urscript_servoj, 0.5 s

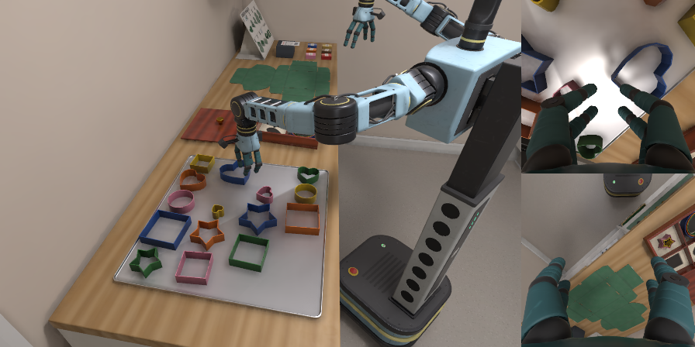R joints 96 30 -68 73 -93 115 134, 540 -179 1161, 0 0 -100, 0 100 0, 112, tips 19 -66 131, 19 66 131, -19 66 131, -19 -66 131. L joints 32 94 -45 93 -87 76 -15, 386 538 935, 0 -1 -100, 96 -27 0, 30, tips 18 23 131, 19 -23 131, -19 -23 131, -19 23 131. Torso joints 729. Base. Camera -300 1040 1589, 61 -49 -63, -63 -77 0
servoj([1.6703, 0.5205, -1.1824, 1.2743, -1.6170, 2.0132, 2.3319]) # right
rq_move(0) # right
set_thumb([0.019, -0.066, 0.131]) # right
set_index([0.019, 0.066, 0.131]) # right
set_middle([-0.019, 0.066, 0.131]) # right
set_ring([-0.019, -0.066, 0.131]) # right
servoj([0.5510, 1.6432, -0.7887, 1.6271, -1.5170, 1.3285, -0.2651]) # left
rq_move(187) # left
set_thumb([0.018, 0.023, 0.131]) # left
set_index([0.019, -0.023, 0.131]) # left
set_middle([-0.019, -0.023, 0.131]) # left
set_ring([-0.019, 0.023, 0.131]) # left
set_torso([0.729])
set_base([0.000, 0.000, 0.0000])

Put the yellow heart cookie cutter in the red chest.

servoj([1.6705, 0.5200, -1.1829, 1.2729, -1.6177, 2.0132, 2.3308]) # right
servoj([0.5206, 1.6692, -0.8288, 1.2613, -1.3907, 1.3072, -0.5551]) # left
rq_move(188) # left
set_base([0.000, 0.000, -0.0004])
